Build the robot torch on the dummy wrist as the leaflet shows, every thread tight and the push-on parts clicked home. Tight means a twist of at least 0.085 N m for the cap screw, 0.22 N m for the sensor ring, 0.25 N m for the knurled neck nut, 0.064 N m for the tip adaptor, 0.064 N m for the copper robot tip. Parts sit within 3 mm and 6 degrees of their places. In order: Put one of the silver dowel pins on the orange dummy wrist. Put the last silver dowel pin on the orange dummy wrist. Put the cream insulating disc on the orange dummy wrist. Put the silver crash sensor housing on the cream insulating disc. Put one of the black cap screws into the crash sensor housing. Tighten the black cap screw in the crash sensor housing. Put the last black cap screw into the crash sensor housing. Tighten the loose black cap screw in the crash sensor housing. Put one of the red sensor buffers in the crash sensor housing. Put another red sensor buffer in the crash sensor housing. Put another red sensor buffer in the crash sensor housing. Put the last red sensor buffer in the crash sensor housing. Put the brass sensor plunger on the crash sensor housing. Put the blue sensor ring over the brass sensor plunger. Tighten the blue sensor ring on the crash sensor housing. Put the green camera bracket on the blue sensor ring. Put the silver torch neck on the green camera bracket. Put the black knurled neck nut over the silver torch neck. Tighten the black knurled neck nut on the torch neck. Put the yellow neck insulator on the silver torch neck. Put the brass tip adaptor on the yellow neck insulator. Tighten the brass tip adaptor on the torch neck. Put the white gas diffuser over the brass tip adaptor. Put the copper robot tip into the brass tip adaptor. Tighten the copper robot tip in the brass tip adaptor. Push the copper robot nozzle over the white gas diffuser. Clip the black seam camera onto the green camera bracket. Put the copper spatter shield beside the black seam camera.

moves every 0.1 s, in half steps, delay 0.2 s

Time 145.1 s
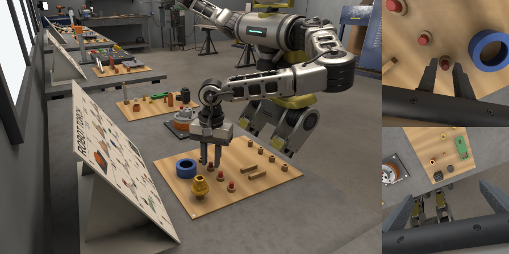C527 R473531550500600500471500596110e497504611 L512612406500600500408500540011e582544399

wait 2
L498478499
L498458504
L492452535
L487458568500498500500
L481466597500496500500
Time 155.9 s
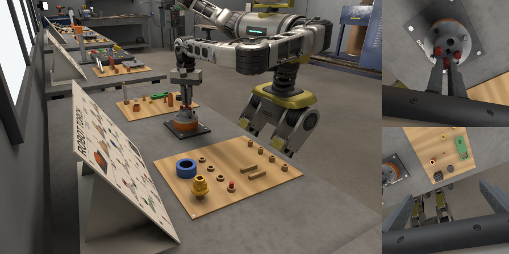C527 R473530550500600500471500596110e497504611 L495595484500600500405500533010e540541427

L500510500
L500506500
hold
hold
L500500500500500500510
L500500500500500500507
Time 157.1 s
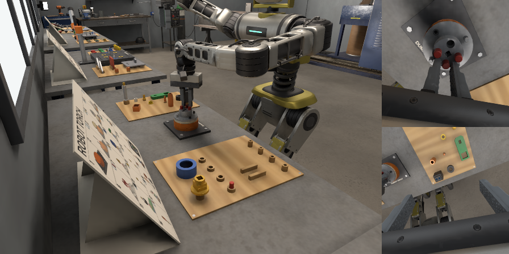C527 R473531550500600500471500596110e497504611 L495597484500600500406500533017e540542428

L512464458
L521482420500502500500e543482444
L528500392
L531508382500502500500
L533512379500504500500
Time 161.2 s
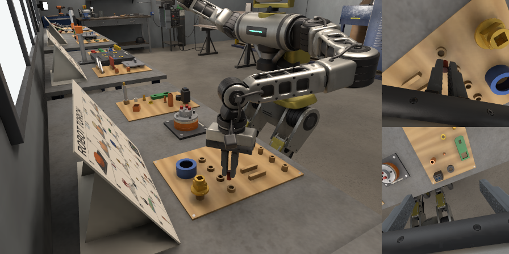C527 R473530550500600500471500596110e497504611 L520604389500600499408500540010e592540396

L464480610503496499500e457494508
L463480612502496501500e450498511
L464480610500498500500
L464480610500498500500
L464480610
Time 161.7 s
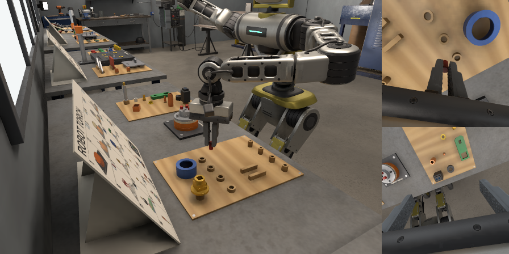C527 R473531550500600500471500596110e497504611 L510598419500600500407500537010e579539399

L464480610502496501500
L464480610e426494539
L464480610501498498500e421490548
L464480610500498500500e422492555
L466482607500496500500e430494557
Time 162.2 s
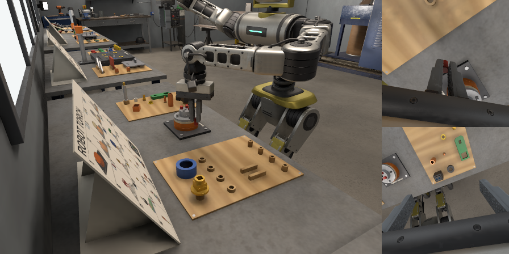C527 R473530550500600500471500596110e497504611 L500593449500600500406501535010e559538409

L469482597e439494557
L472486583502498501500e447494555
L482504554
L490520526
L497516510
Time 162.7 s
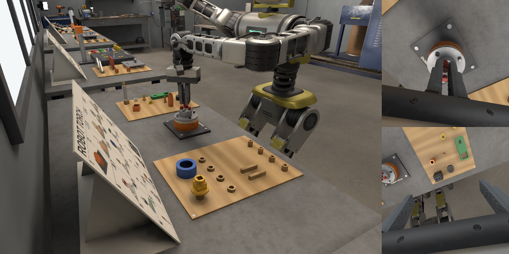C527 R473531550500600500471500596110e497505611 L492590473500600500405501532010e544537423

hold
hold
hold
L499502497
L499506497
L500510500
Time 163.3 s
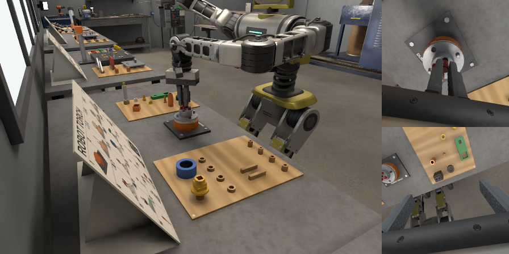C527 R473530550500600500471500596110e497504611 L492592474500600500405500532010e543538423

L500512500
L500512500
L500512500
L500514500
L500512500
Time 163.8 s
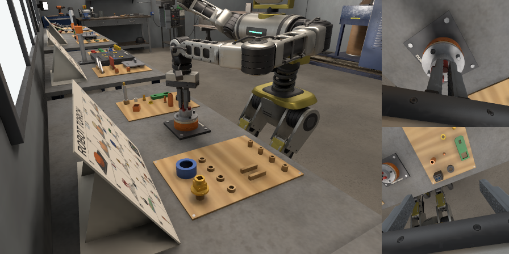C527 R473530550500600500471500596110e497504611 L492594474500600500405500532010e543540424

L500510500
L500508500
hold
hold
L500500500500500500510
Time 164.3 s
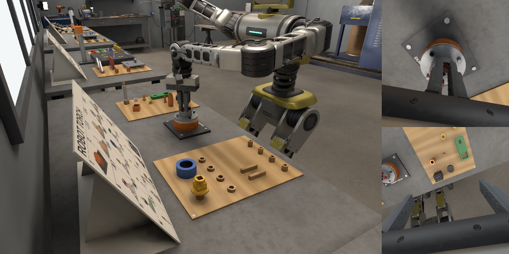C527 R473531550500600500471500596110e497504611 L492597474500600500405500532010e543541424

L500500500500500500507
hold
hold
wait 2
L500480500
L500462491500498500525
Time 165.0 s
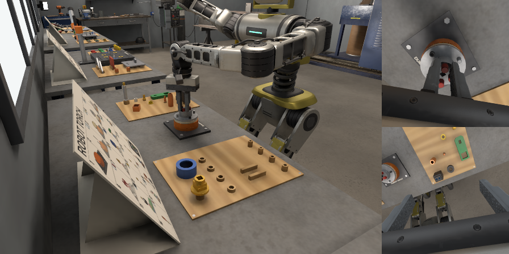C527 R473530550500600500471500596110e497504611 L492597474500600500405500532017e543541424

L503466461500490500500
L508482424500482500500
L510492398500476500500
L512500388500474500500e557494447
L512502383500474500500e559492451
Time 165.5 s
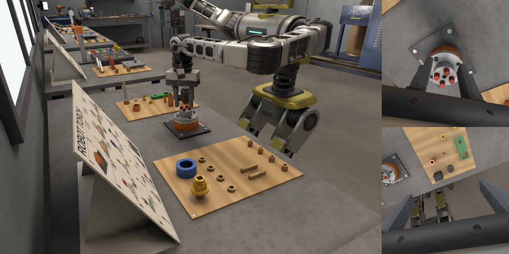C527 R473531550500600500471500596110e497504611 L493590463500600500403500523042e550538415

L511502381498472499500e558494457
L513504381498472499500e554498464
L513502381500472500500
L511502381500472500500
L511502381498474499500
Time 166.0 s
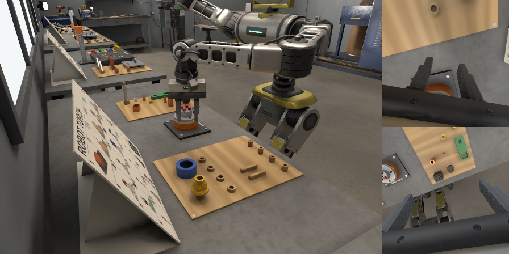C527 R473531550500600500471500596110e497504611 L496591431500600500400500497042e566537405

L512502383498474499500
L512502383500472500500
L513502381500472500500e510490494
L512502383498472499500
L510504396497476501500
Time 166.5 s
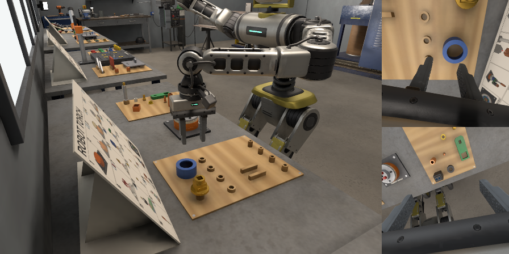C527 R473530550500600500471500596110e497504611 L500591398500600501404501471042e572537401

L508510415499480502500
L505522450499488502500
L501530482
L499522497498500499500
hold
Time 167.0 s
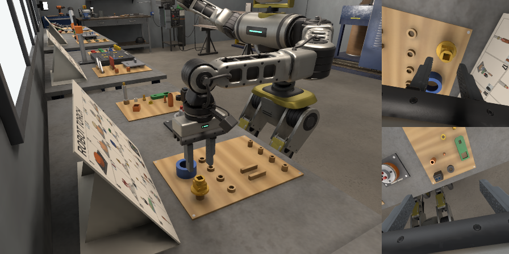C527 R473530550500600500471500596110e497504611 L503595376500600501411500455042e570538402

hold
hold
L500520500
L499540502
L499548502500502500500
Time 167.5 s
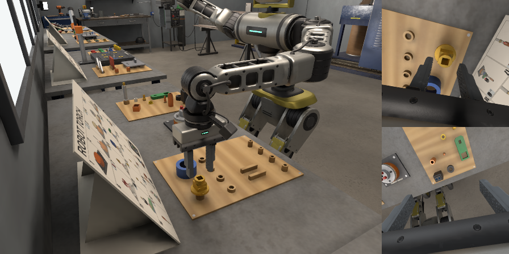C527 R473531550500600500471500596110e497504611 L503597376500600500411500455042e569539403

L497540501
L499524502
hold
hold
hold
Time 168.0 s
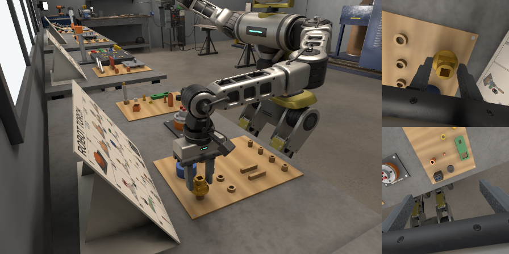C527 R473531550500600500471500596110e497504611 L502607376500600500410500456042e569543404

L500500500500500500460
L500500500500500500460
L500500500500500500463
hold
hold
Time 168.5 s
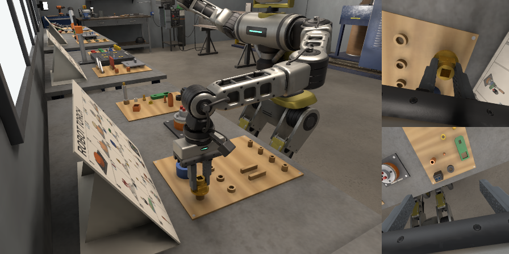C527 R473531550500600500471500596110e497504611 L502607376500600500410500456026e569543404

hold
L500480500
L500456500
L500426500
L500410509e507458492
L495428550e512466491
L493460592e516482491
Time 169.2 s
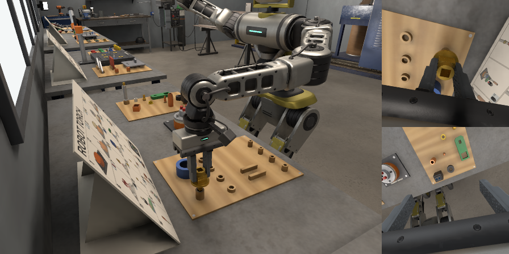C527 R473531550500600500471500596110e497504611 L502595377500600500410500456026e570537402

L489480615
L492484619
L491486620
L490488622
L488488621
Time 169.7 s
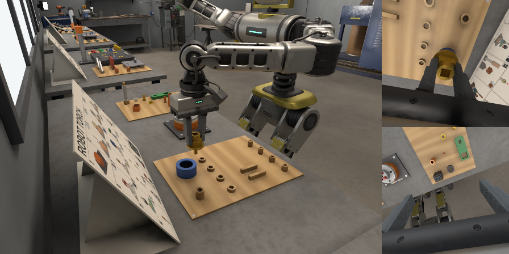C527 R473530550500600500471500596110e497504611 L500586403500600499410500456026e572535401

L488486621e462492520
L491486620e458488522
L491488620
L491488620
L491484620
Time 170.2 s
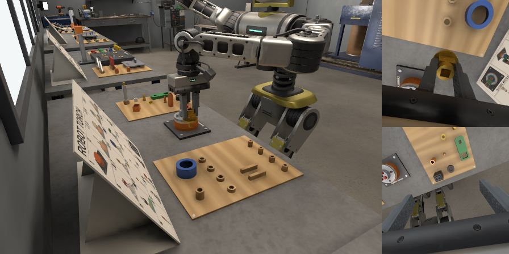C527 R473531550500600500471500596110e497504611 L497583436500600499410500455026e561534407

L491486620
L490488618
L491492607e446494557
L494498590e460492548
L497512555
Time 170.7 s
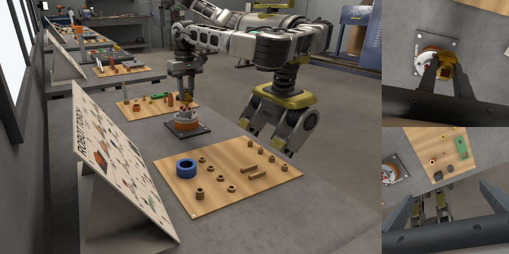C527 R473530550500600500471500596110e497504611 L494580469500600499410500456026e545533421

L498526524
L499520506
hold
hold
L500500500
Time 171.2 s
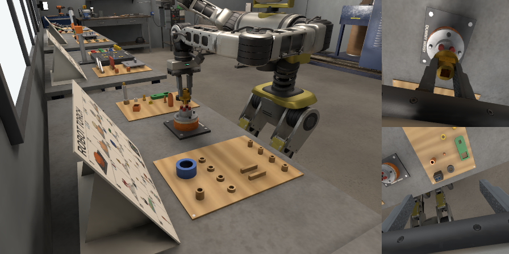C527 R473531550500600500471500596110e497504611 L493583479500600500410500456026e541534426

L500504500500502500500
L500508500
L500510500
L500510500
L500510500
L500510500
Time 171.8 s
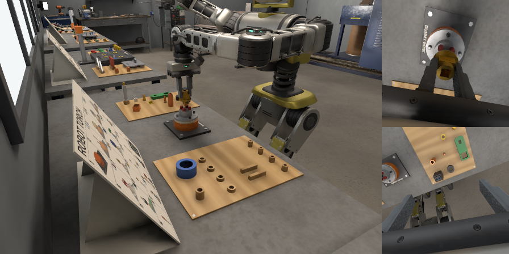C527 R473531550500600500471500596110e497504611 L493586479500600500410500456026e541535426

L500510500
L501510498
L501510498
L502510501
L500512500
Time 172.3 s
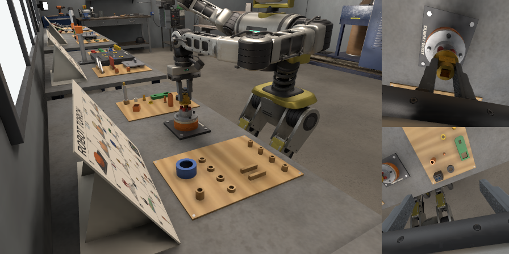C527 R473531550500600500471500596110e497504611 L493589479500600500410500456026e541537425

L500510500
L500508500
hold
hold
L500502500500500500512
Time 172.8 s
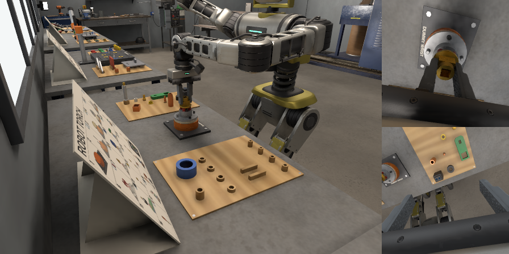C527 R473531550500600500471500596110e497504611 L493592479500600500410500456026e541538426

hold
L500500500
hold
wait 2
L500482500
L500458500
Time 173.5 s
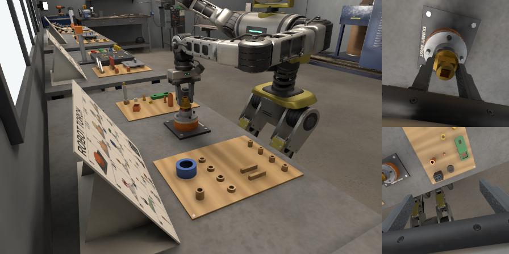C527 R473531550500600500471500596110e497504611 L493592479500600500410500456038e541538426

L500432500
L499422493500498500540
L499448456500486500500e517472477
L501484416501472498500e540488452
L500510393501464498500e549502445
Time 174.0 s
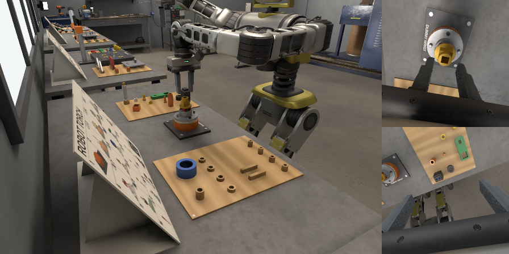C527 R473531550500600500471500596110e497504611 L493577477500600500411500455059e543531424

L498520387500462500500
L501524386500464500500
L501528386500464500500
L499526385500462500500
L499524385498462499500
